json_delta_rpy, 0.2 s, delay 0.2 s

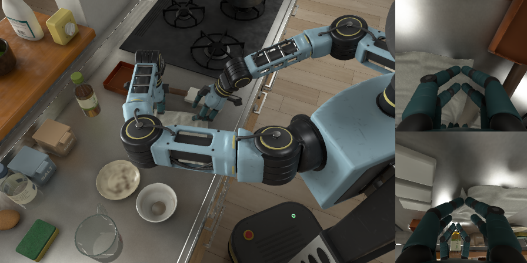R 437 249 42, 19 46 -87, -92 38 0, 0, tips 18 -2 131, 19 13 132, -19 26 131, -19 -26 131. L 511 377 36, 0 0 -100, 91 -42 0, 0, tips 19 8 131, 19 -8 131, -19 -8 131, -19 8 131. Camera -155 494 895, 51 -21 -83, -37 -93 0

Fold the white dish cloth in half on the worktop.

{"left": {"position": {"x": 0.6, "y": -1.2, "z": -3.2}, "rotation": {"roll": 0.0, "pitch": 0.0, "yaw": -1.1}, "grip": 0.20}}
